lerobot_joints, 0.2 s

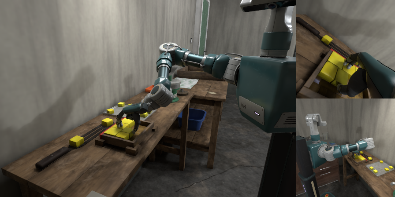R joints 105 43 -123 125 -142 87 -59, 527 -162 59, 22 -11 -97, 85 -47 24, 55, tips 15 14 124, 25 86 126, 7 83 126, -10 41 62, -22 40 55. Torso joints 603. Base. Camera 479 551 418, -6 -95 -30, -100 6 0
{"j1.pos": 104.9, "j2.pos": 43.0, "j3.pos": -123.3, "j4.pos": 124.9, "j5.pos": -142.3, "j6.pos": 87.3, "j7.pos": -59.0, "grip.pos": 58, "thumb_x.pos": 14.7, "thumb_y.pos": 14.2, "thumb_z.pos": 124.3, "index_x.pos": 24.8, "index_y.pos": 86.3, "index_z.pos": 125.7, "middle_x.pos": 6.5, "middle_y.pos": 82.7, "middle_z.pos": 126.4, "ring_x.pos": -9.6, "ring_y.pos": 40.6, "ring_z.pos": 61.8, "little_x.pos": -21.5, "little_y.pos": 40.1, "little_z.pos": 55.5, "t1.pos": 602.9, "forward.pos": 0.0, "left.pos": 0.0, "turn_left.pos": 0.0}

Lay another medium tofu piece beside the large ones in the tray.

{"j1.pos": 104.9, "j2.pos": 43.1, "j3.pos": -123.3, "j4.pos": 124.4, "j5.pos": -142.3, "j6.pos": 86.6, "j7.pos": -59.5, "grip.pos": 53, "thumb_x.pos": 15.1, "thumb_y.pos": 14.4, "thumb_z.pos": 124.3, "index_x.pos": 23.8, "index_y.pos": 78.3, "index_z.pos": 125.7, "middle_x.pos": 6.5, "middle_y.pos": 81.5, "middle_z.pos": 126.3, "ring_x.pos": -9.7, "ring_y.pos": 40.7, "ring_z.pos": 61.4, "little_x.pos": -21.3, "little_y.pos": 40.1, "little_z.pos": 55.4, "t1.pos": 602.9, "forward.pos": -0.2, "left.pos": 0.0, "turn_left.pos": 0.0}
